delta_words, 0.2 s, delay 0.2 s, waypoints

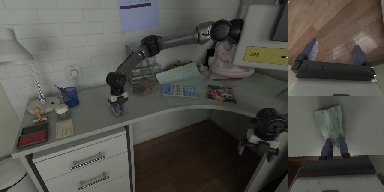R -138 486 716, 0 100 0, 83 0 56, 22. L 462 532 452, 0 100 0, 92 0 -40, 94. Camera 1263, 0 49 87, 100 0 0

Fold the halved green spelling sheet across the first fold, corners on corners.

R down 2 away 1 cw 1 close 3 L right 0 tipaway 0
